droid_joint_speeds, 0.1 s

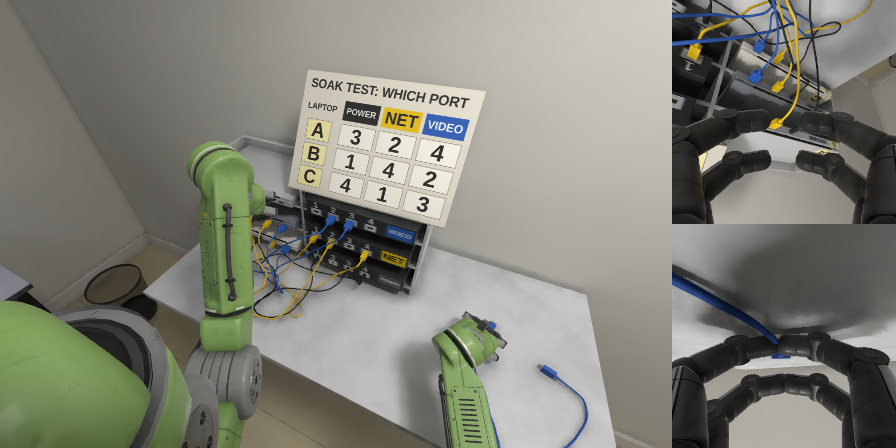R joints -20 -10 37 74 -15 -78 -17, 615 -148 818, 69 -34 -64, 44 90 0, 0, tips 19 -10 130, 18 3 130, -18 5 131, -18 -5 131. L joints 27 -15 85 74 45 -134 -35, 507 441 1100, 50 35 -79, -58 82 0, 19, tips 18 17 130, 18 -18 130, -18 -18 130, -18 18 130. Torso joints 677. Base. Head 25 41. Camera 109 37 1532, 68 32 -66, 42 -91 0

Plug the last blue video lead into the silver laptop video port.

[0.00, 0.00, 0.00, 0.00, 0.00, 0.00, 0.00, 1.00, 0.000, 0.000, 0.000, 0.000, 0.000, 0.000, 0.000, 0.000, 0.000, 0.000, 0.000, 0.000, 0.00, 0.00, 0.00, 0.00, 0.00, 0.00, 0.00, 0.85, 0.000, 0.000, 0.000, 0.000, 0.000, 0.000, 0.000, 0.000, 0.000, 0.000, 0.000, 0.000, 0.000, 0.000, 0.000, 0.00, 0.00, 0.00]
